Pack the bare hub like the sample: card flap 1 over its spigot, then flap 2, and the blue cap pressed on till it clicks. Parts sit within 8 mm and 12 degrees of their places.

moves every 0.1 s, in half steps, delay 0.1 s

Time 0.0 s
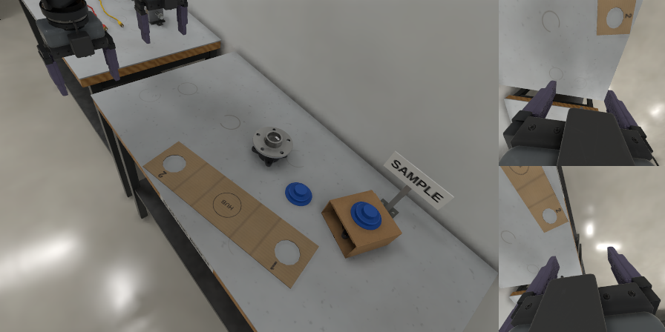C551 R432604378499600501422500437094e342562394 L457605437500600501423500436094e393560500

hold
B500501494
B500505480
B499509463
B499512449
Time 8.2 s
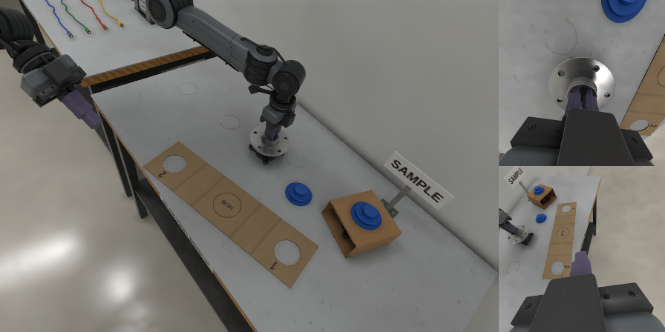C551 R440610358569563465455501411000e310588378 L536656405499600501433500426010e461589448

R535464493500464494500 L482458434
R531468494500464494500 L463476421
R530470496499464496500 L456484417
R530470496499464496500 L455484415
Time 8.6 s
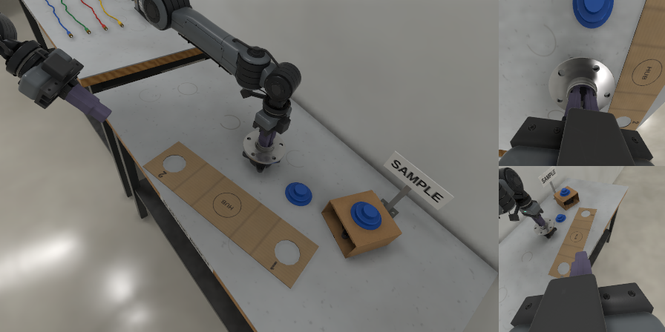C551 R446603358579560485480501402000e315587376 L530652391499600501433500426010e459588444

R527472493499466496500 L458480415
R521476493499472496500 L458476412
R517482494499480496500 L456476414
R510490496500488497500 L459480417
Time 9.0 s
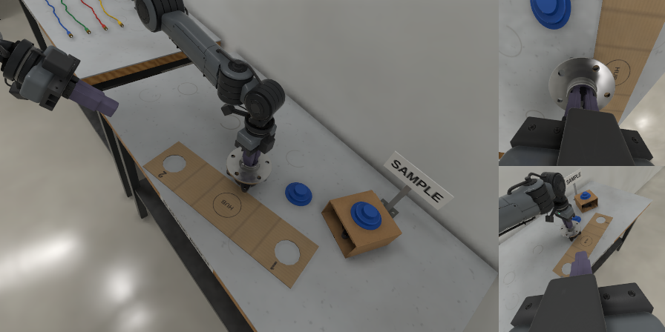C551 R451597357582557503503500400000e321581368 L519652372499600501433500426010e457586437

L460484421
L466488432
L473492448
L484496470
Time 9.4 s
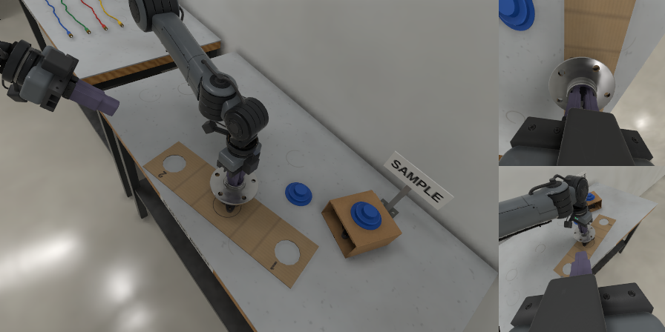C551 R451596357582557506507500400000e322580367 L510653357499600501433500426010e455582427

L494494486
L503490494
hold
hold
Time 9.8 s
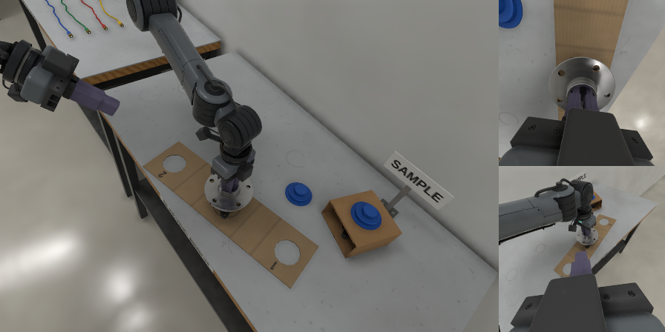C551 R451597357582557506507500400000e322580367 L507655355499600501433500426010e455580424

hold
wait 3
R506498497
R507498496
hold
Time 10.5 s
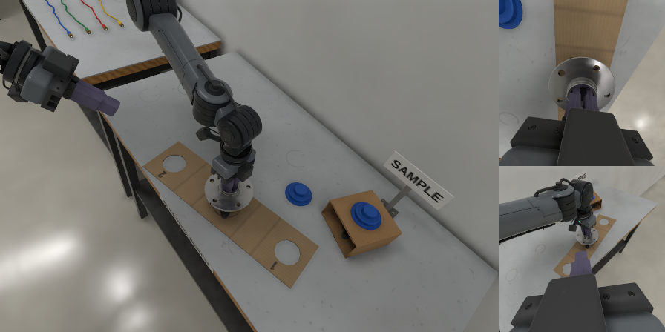C551 R452597357582557506507500400000e322580367 L508655355499600501433500426010e455580424

hold
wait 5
L504490496
L503498497
L503502497
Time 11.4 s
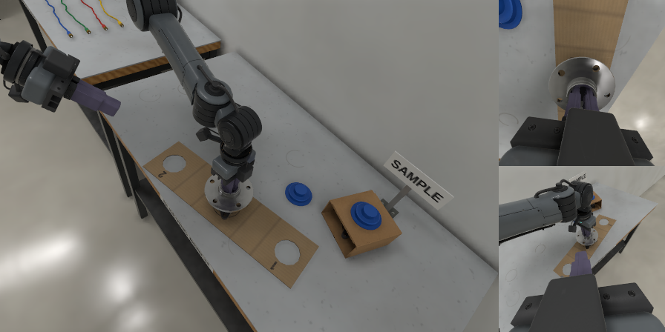C551 R452597357582557506507500400000e322580367 L508656355499600501433500426010e455580424

L503500497
L504498496
L504500496500500500495
R503498497 L503500497501500499495
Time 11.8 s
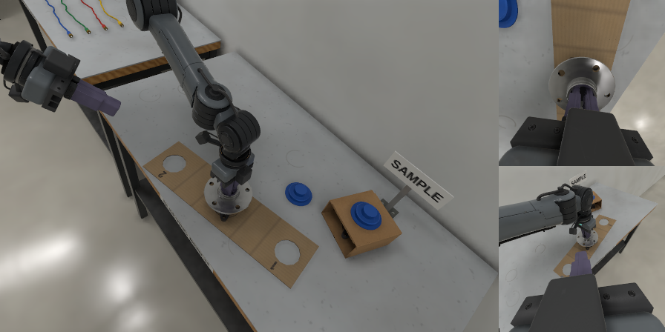C551 R452596357582557506507500400000e322580367 L507658355499600500433500426010e455580424

L501500499501500499495
L501500499500500500500
L499504504501500501495
hold
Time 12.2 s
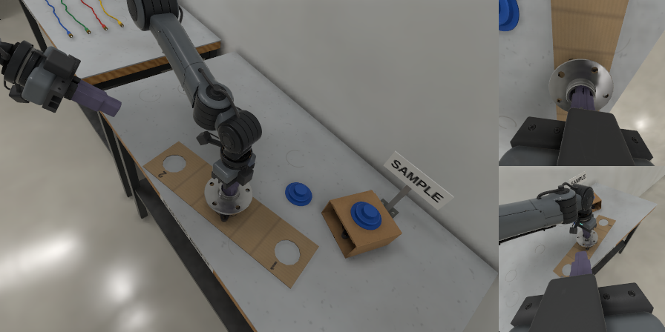C551 R452596356582557505507500400000e322580367 L508657354500600500433500426000e455579423

hold
L497504503
hold
hold
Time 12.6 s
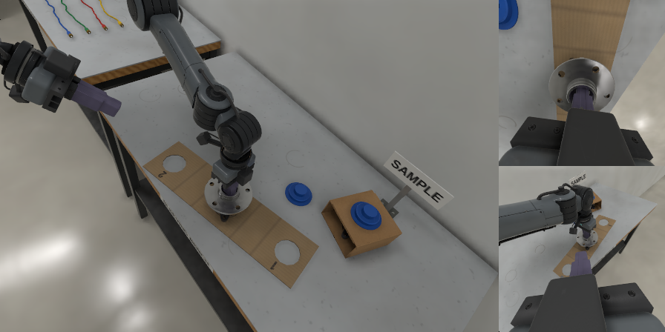C551 R452596356582557506507500400000e322580367 L508658354499600501433500426000e455579423

hold
hold
L499502501
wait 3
L500484500
